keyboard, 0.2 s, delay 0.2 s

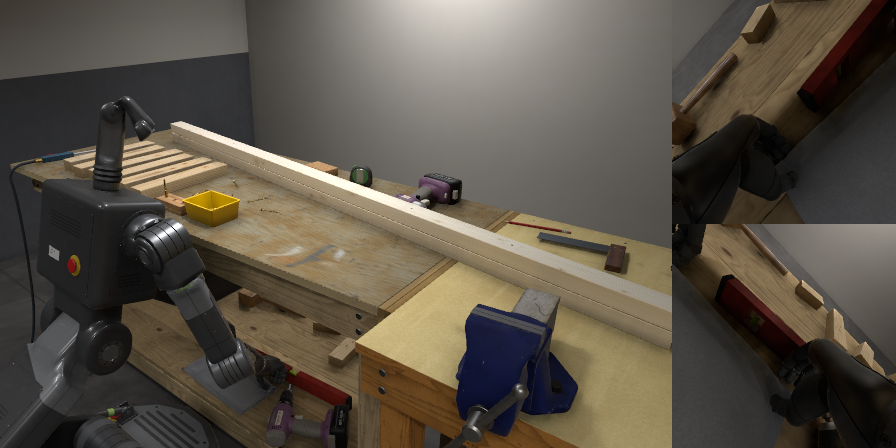R -227 1174 1397, 5 100 7, 48 -9 87, 24, tips 15 27 123, 21 67 125, 4 66 125, -12 65 121, -28 67 110. L -415 1175 1580, -13 98 -17, -81 -20 -55, 25, tips 15 -27 124, 21 -66 125, 5 -67 125, -12 -65 122, -28 -67 110. Camera 1483, 0 40 92, 100 1 0

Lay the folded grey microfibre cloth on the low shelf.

R> r13 s1 z6 thumb 0 -1 0 index 0 1 -1 middle 0 2 0 ring 0 1 0 little 0 1 0 L> a1 r13 thumb 0 1 0 index 0 -1 0 middle -1 -1 0 ring 0 -1 0
